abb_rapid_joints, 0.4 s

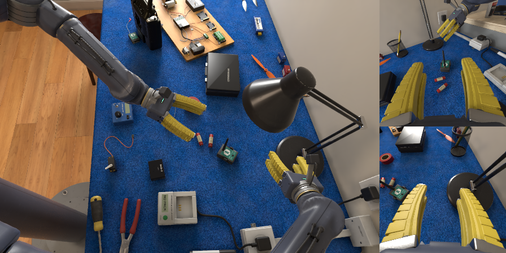R joints 24 64 -32 62 141 -55 127, 620 -632 95, 67 45 -59, 48 -87 -13, 70. L joints 73 -4 -115 80 135 20 117, 538 -351 145, 25 -92 -29, -97 -26 0, 81. Camera 215 -515 811, 40 24 -89, 58 -81 5
T_ROB_R: MoveAbsJ [24.0,64.4,-31.7,61.6,140.6,-55.3,127.1], vmax, fine, tool0;
T_ROB_R: g_MoveTo 70.3;
T_ROB_L: MoveAbsJ [72.8,-4.4,-115.2,80.0,135.0,20.3,116.5], vmax, fine, tool0;
T_ROB_L: g_MoveTo 80.8;

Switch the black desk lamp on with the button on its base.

T_ROB_R: MoveAbsJ [22.3,67.3,-34.4,66.5,134.0,-38.9,136.9], vmax, fine, tool0;
T_ROB_R: g_MoveTo 69.8;
T_ROB_L: g_MoveTo 80.4;
